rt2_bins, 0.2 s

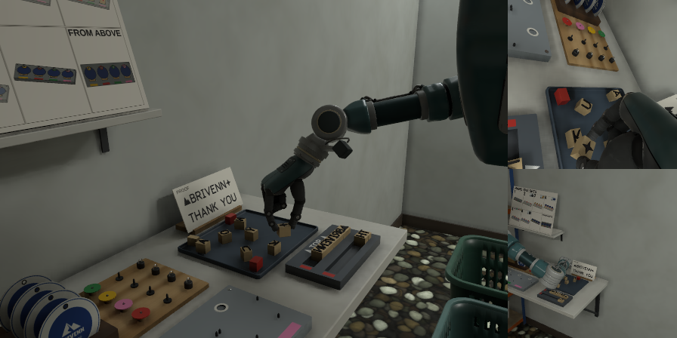R 427 -299 64, 0 0 -100, 72 69 -1, 10, tips 15 29 124, 15 63 125, 7 45 63, -10 42 56, -22 42 51. Base. Camera 87 390 412, 49 -83 -29, -87 -50 -3

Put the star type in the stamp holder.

0 117 132 128 128 128 102 255 128 128 128 128 128 128 128 128 128 128 128 128 128 128 128 128 128 128
